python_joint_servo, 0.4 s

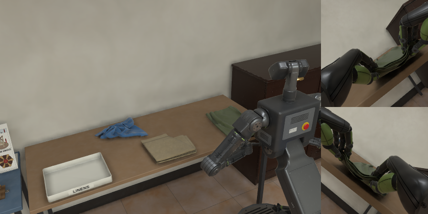R joints -29 27 -34 135 -54 -24 59, 322 -56 50, 66 30 -69, 65 24 72, 2, tips 16 37 125, 21 53 126, 4 54 126, -12 46 121, -27 49 110. L joints 5 48 -73 135 -65 -57 88, 323 64 53, 67 -29 -69, -65 22 -73, 1, tips 16 -40 125, 22 -56 127, 4 -56 127, -12 -48 122, -27 -49 109. Torso joints 379. Base. Camera -1047 1150 1166, 83 -33 -45, -40 -92 -6
right.servo_j([-0.504, 0.463, -0.595, 2.351, -0.940, -0.411, 1.031])
right.gripper.move(0.002)
right.move_thumb(0.016, 0.037, 0.125)
right.move_index(0.021, 0.053, 0.126)
right.move_middle(0.004, 0.054, 0.126)
right.move_ring(-0.012, 0.046, 0.121)
right.move_little(-0.027, 0.049, 0.110)
left.servo_j([0.088, 0.838, -1.276, 2.363, -1.136, -0.994, 1.544])
left.gripper.move(0.001)
left.move_thumb(0.016, -0.040, 0.125)
left.move_index(0.022, -0.056, 0.127)
left.move_middle(0.004, -0.056, 0.127)
left.move_ring(-0.012, -0.048, 0.122)
left.move_little(-0.027, -0.049, 0.109)
torso.move(0.379)
base.move(0.000, 0.000, 0.000)

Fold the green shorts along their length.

right.servo_j([-0.514, 0.460, -0.592, 2.354, -0.951, -0.405, 1.034])
right.gripper.move(0.000)
right.move_thumb(0.019, 0.071, 0.108)
right.move_index(0.019, 0.031, 0.117)
right.move_middle(0.005, 0.043, 0.120)
right.move_ring(-0.011, 0.045, 0.120)
left.servo_j([0.083, 0.839, -1.279, 2.366, -1.145, -0.997, 1.545])
left.gripper.move(0.000)
left.move_thumb(0.020, -0.075, 0.107)
left.move_index(0.019, -0.034, 0.117)
left.move_middle(0.005, -0.044, 0.121)
left.move_ring(-0.013, -0.048, 0.122)
base.move(-0.016, 0.000, 0.002)
